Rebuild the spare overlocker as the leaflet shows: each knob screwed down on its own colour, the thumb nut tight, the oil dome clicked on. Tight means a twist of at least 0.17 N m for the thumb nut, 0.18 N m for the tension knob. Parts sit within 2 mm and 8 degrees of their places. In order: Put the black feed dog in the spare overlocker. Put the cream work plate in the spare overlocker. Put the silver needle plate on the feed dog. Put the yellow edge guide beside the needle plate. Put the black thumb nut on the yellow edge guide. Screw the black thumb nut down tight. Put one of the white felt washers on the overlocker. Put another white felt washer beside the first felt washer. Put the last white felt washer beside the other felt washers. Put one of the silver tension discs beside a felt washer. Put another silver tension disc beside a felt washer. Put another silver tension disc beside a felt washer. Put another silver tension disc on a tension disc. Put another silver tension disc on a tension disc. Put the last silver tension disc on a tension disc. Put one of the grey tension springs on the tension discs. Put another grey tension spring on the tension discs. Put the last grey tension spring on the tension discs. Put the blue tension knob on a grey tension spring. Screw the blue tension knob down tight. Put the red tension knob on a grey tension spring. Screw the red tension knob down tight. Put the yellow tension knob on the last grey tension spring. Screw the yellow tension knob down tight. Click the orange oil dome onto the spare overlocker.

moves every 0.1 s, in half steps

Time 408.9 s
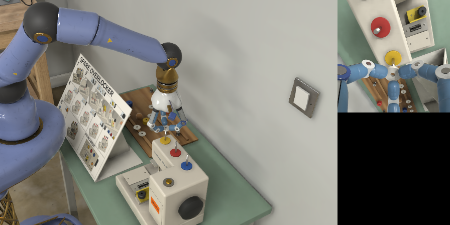C537 R505692484500600499406501534018t500481633i515508632m486508633e432600466

R500500500500500498500
R500502498502500496500
R502508498
R502516498
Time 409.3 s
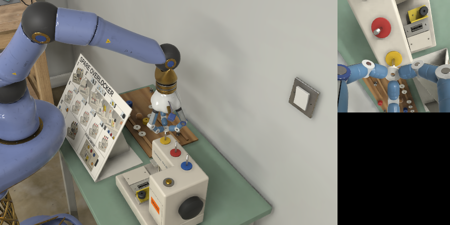C537 R505692483502600500406502534018t500481633i515508632m486508633e431600465

R502526500
R502534502
R502538502
R502540500
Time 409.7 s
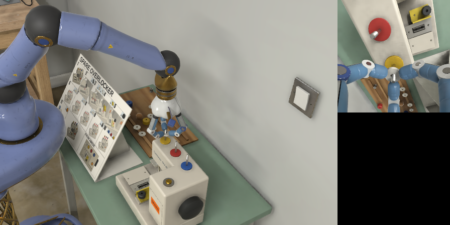C537 R505698483502600500406502534018t500481632i515508631m486508633e433601465

R504538500
R502512500t500504498i494497497m506496496
R500502502t500501500i498498499m502498499
Rt500499500i501500500m499500500
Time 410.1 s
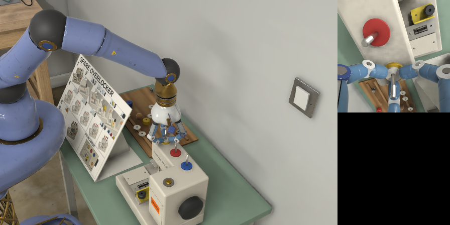C537 R506703483502600500406502534018t500482633i515508632m486508633e435603464

Rt500498500
R502500500t500497500i502501500m497501500
Rt500496500i502501500m497502500
Rt500495500i505503500m494504500
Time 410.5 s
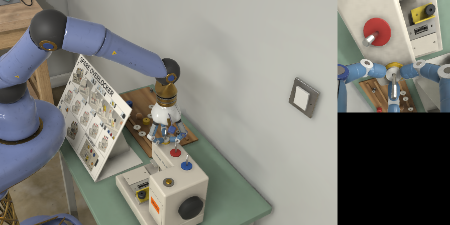C537 R506703483502600500406502534023t500479633i517509632m484509633e435603464

hold
Rt500498500m496502500
hold
hold
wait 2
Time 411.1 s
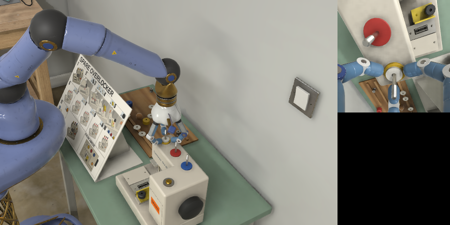C537 R506703483502600500406502534033t500475633i521512632m479512633e435603464

R498466498
R496434500
R492436512500494500500
R491454528500486502500i500501501
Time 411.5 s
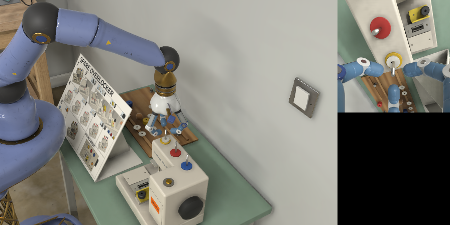C537 R505693484502600500406502533033t500475633i521512632m479512633e431599466

R484476555500478502500
R473498579500472500500
R466518593500472500500
R464530595500474502500
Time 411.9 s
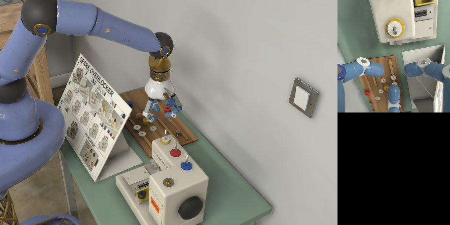C537 R500692500502600500401502514033t500475633i521513633m479512633e430597471

R468534593500476502500e521506523
R468532591500478500500e525510523
R464534593500478500500
R462536591500478500500
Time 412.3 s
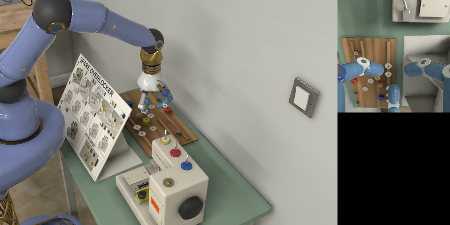C537 R493699521501600499400501496033t500475633i521513633m479512633e436598477

R459538588502480500500
R457540590502482500500
R455540588500484500500
R453542586500484500500
